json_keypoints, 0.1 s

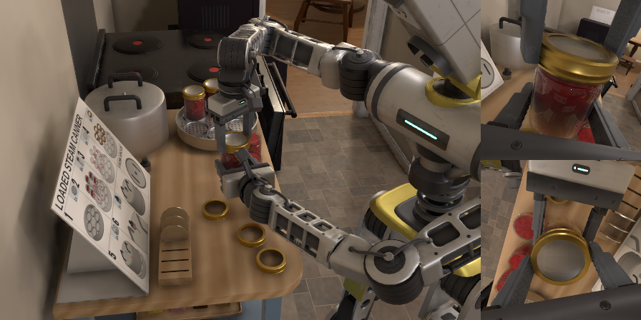R 310 -328 243, 0 0 -100, 98 18 0, 69. L 310 -331 179, -26 -95 -17, -97 26 0, 65. Base. Camera 840 491 891, -45 -67 -59, -83 55 1
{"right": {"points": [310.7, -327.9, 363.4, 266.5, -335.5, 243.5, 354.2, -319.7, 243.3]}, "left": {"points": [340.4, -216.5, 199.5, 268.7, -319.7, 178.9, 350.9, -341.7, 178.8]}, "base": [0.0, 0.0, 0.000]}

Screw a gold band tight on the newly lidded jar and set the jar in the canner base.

{"right": {"points": [310.3, -328.0, 364.6, 272.8, -315.7, 244.7, 347.4, -339.6, 244.5]}, "left": {"points": [340.5, -216.4, 199.9, 270.8, -320.1, 179.3, 349.1, -341.0, 179.1]}}
